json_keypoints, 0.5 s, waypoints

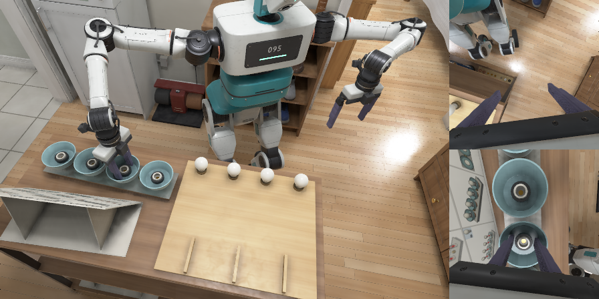R 255 -582 71, 0 0 -100, -74 67 0, 54. L 344 250 162, 0 0 -100, 0 100 0, 128. Base. Camera 893 -443 935, -57 22 -79, 32 95 3
{"right": {"points": [254.8, -581.7, 190.8, 282.5, -606.6, 70.9, 228.0, -556.8, 70.7]}, "left": {"points": [343.8, 250.0, 282.4, 343.7, 323.9, 162.3, 343.9, 175.9, 162.5]}, "base": [0.0, 0.0, 0.000]}

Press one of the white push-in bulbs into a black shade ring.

{"right": {"points": [256.4, -577.0, 210.8, 284.1, -601.9, 90.9, 229.6, -552.0, 90.7]}, "left": {"points": [343.9, 250.0, 282.5, 343.8, 323.9, 162.4, 344.0, 175.9, 162.5]}}
